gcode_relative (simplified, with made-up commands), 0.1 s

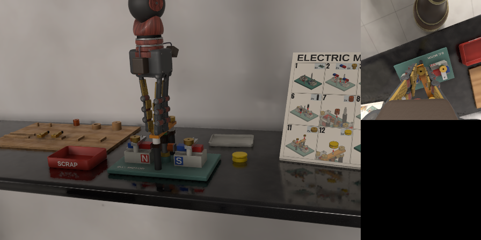R 387 -468 130, 0 0 -100, 55 83 0, 23. Camera -516 -565 376, 97 4 -26, 3 -100 -5

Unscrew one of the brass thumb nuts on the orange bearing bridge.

G91 G1 X0.0 Y0.0 Z0.0 A0.0 B0.1 C12.3 S0.0
